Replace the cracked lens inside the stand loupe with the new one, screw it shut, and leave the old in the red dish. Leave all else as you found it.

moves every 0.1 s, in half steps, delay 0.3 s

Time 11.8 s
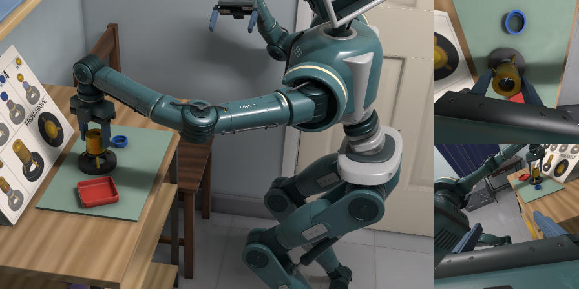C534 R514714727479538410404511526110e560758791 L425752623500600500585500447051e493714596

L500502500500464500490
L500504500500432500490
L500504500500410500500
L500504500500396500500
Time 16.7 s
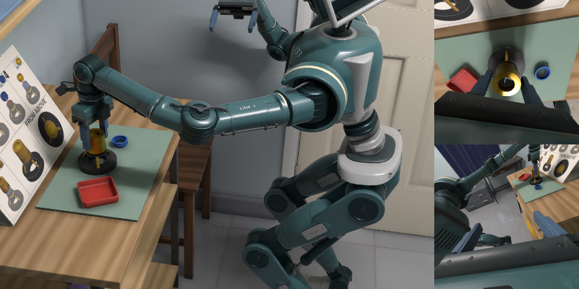C534 R514714727479538410404511526110e560758791 L425752623500600500566500575060e493715597

L500500500500610500500
L500500500500604500500
L500500500500586500500
L500500500500562500460
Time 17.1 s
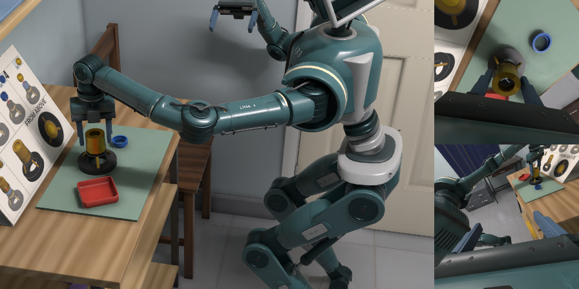C534 R514714727479538410404511526110e560758791 L425752623500600500600500502060e493714596

L500500500500534500460
L500498500500512500460
L500498500500502500490
L500500500500494500490
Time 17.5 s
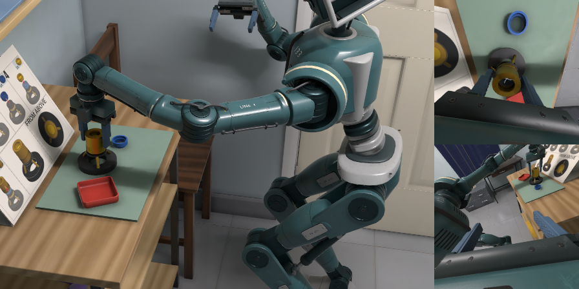C534 R514714727479538410404511526110e560758791 L425752623500600500585500448051e493714596

L500500500500464500490
L499502498500432500500
L500502500500410500500
L500502500500398500500
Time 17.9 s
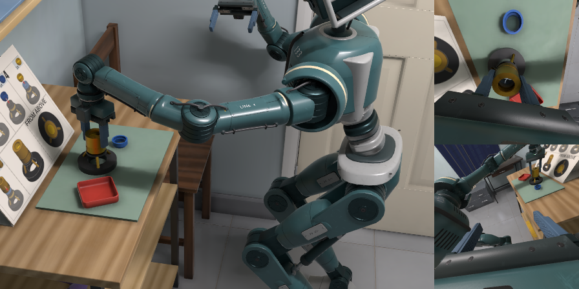C534 R514714727479538410404511526110e560758791 L425752623500600500587500450050e493714596

L500502500500392500500
L500502500500390500500
L500502500500390500500
L500502500500390500500
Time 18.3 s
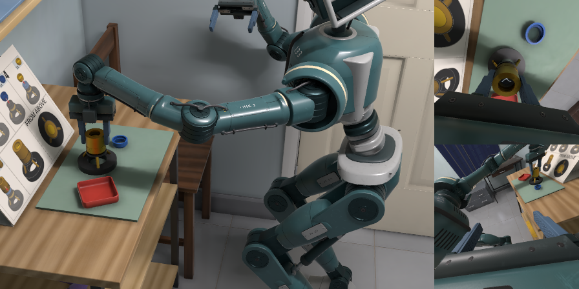C534 R514714727479538410404511526110e560758791 L425752623500600500599500517050e493714597

L500502500500392500500
L500502500500392500500
L501502502500390500500
L501502502500390500500
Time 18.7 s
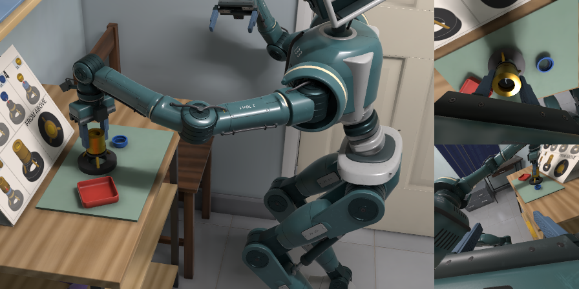C534 R514714727479538410404511526110e560758791 L425752623500600500554500584050e493715597

L501502502500392500500
L501502502500392500500
L501502502500392500500
L501502502500390500500
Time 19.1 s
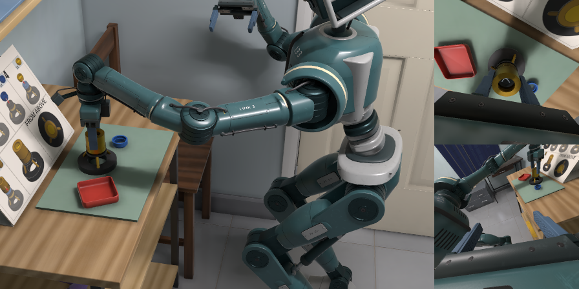C534 R514714727479538410404511526110e560758791 L425752623500600500476500597050e493716597

L501502502501390502500
L500502503501390502500
L500502503501392502500
L500502503501392502500
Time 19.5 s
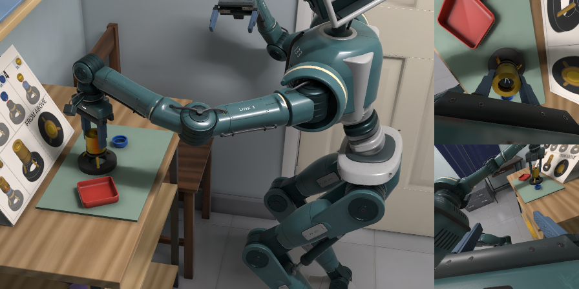C534 R514714727479538410404511526110e560758791 L425752622500600499412500548050e492717597

L500502503501390502500
L500502503501394502500
L500502503501414502500
L500502503501438502514
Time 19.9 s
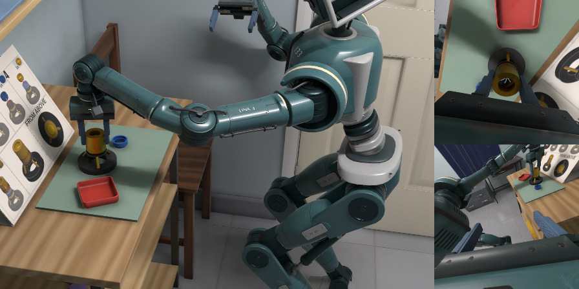C534 R514714727479538410404511526110e560758791 L425752622500600499405500469050e492718598

L500502503501468502510
L498502501
L499500498500498500500
hold
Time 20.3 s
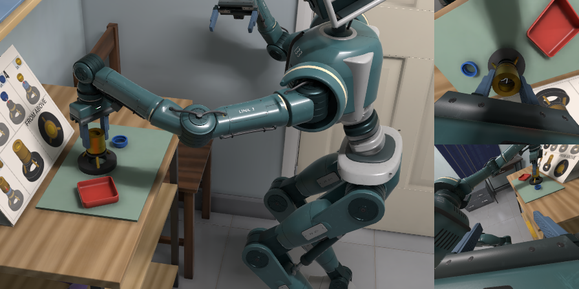C534 R514714727479538410404511526110e560758791 L426752623500600500437500423058e492719598

hold
L500498500500534500500
L499496498500570500500
L499496498500592500500
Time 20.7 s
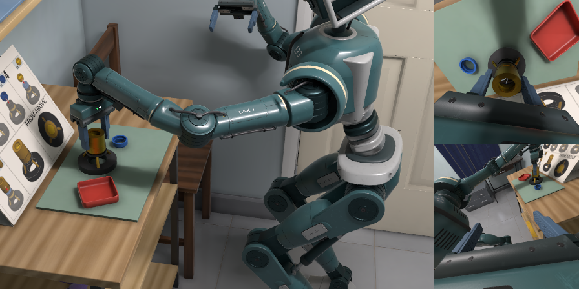C534 R514714727479538410404511526110e560758791 L425752623500600500439500421060e492719598

L500498500500602500500
L500500500500608500500
L498500501500608500500
L498500501501608502500
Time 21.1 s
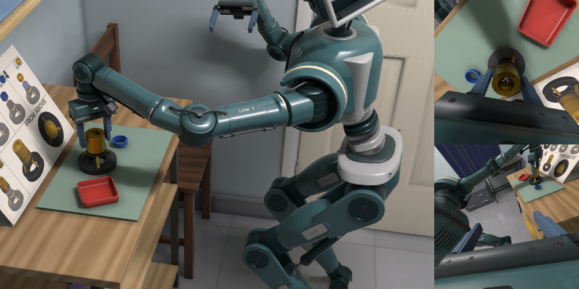C534 R514714727479538410404511526110e560758791 L425751623500600500407500463060e492717598

L500500500501608502500
L502500499498608501500
L500500500498608501500
L500500500500608500500
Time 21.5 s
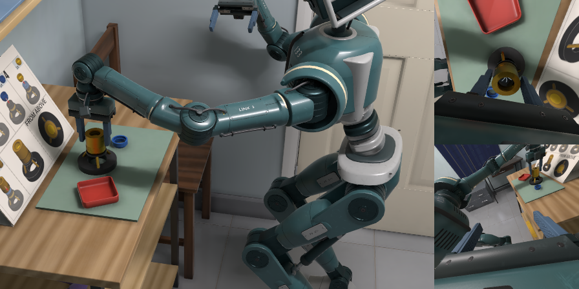C534 R514714727479538410404511526110e560758791 L425752623500600500409500542060e492716597

L500500500500608500500
L500500500500608500500
L500500500500608500500
L500500500500608500500
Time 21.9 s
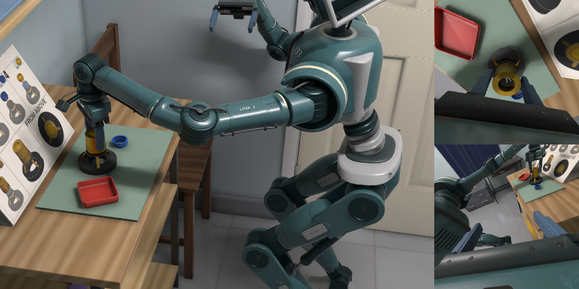C534 R514714727479538410404511526110e560758791 L425752623500600500469500595060e493716597

L500500500500608500500
L500500500500608500500
L500500500498608501500
L500500500500608500500
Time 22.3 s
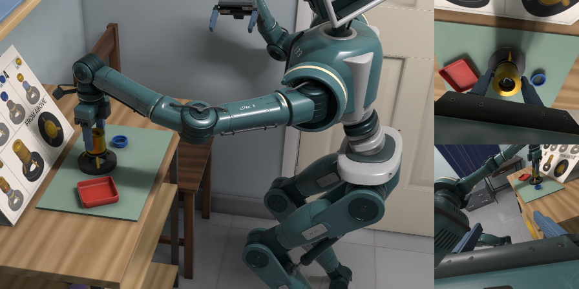C534 R514714727479538410404511526110e560758791 L425752623500600500547500588060e493715597

L500500500500608500500
L500500500500608500500
L500500500500604500500
L500500500500586500500
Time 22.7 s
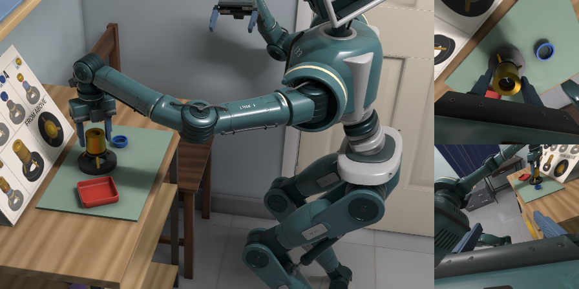C534 R514714727479538410404511526110e560758791 L425752623500600500596500526060e493714597

L500500500500562500460
L500500500500532500460
L500500500500510500460
hold
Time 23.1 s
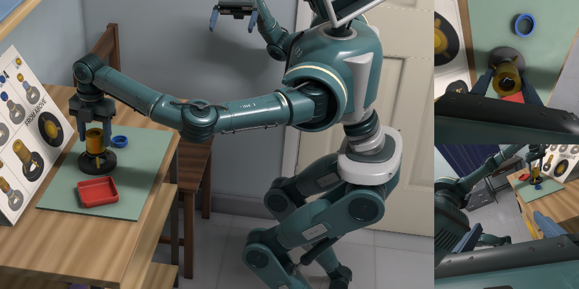C534 R514714727479538410404511526110e560758791 L425752623500600500591500458060e493714596

L500500500500500500460
L500500500500500500460
L500500500500494500490
L500502500500466500490
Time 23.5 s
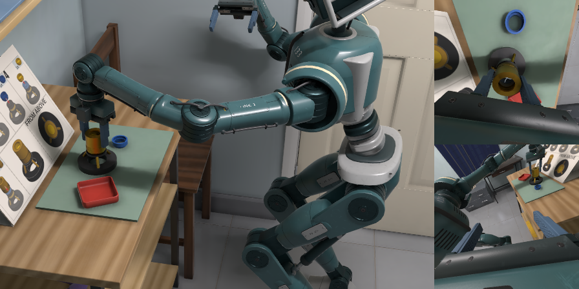C534 R514714727479538410404511526110e560758791 L425752623500600500587500450049e493714596

L500504500500434500490
L500504500500412500500
L498504501500398500500
L498504501500392500500
